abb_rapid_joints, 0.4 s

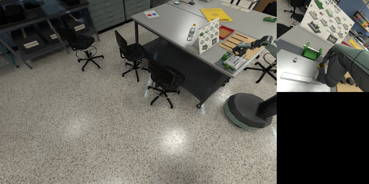R joints -24 19 99 -28 -93 44, 641 159 986, 0 0 -100, 88 -47 -1, 10, tips 23 35 129, 24 75 131, 8 53 81, -13 50 72. Torso joints 750. Base. Camera 789 1658 1841, 37 -42 -83, -77 -63 -3
MoveAbsJ [-24.1,18.7,98.9,-28.1,-92.6,44.3], vmax, fine, tool0;
g_MoveTo 10.3;
Set_thumb [22.5,34.7,129.2];
Set_index [23.7,74.9,131.5];
Set_middle [8.3,53.2,81.3];
Set_ring [-13.4,49.6,72.2];
Set_torso [749.7];
Set_base [0.0,0.0,0.0];

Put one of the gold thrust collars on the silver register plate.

MoveAbsJ [-23.8,18.3,98.9,-28.2,-91.7,44.4], vmax, fine, tool0;
g_MoveTo 0.0;
Set_thumb [22.5,36.7,128.0];
Set_index [23.7,71.1,130.1];
Set_middle [7.8,53.2,80.7];
Set_ring [-13.4,49.6,72.3];
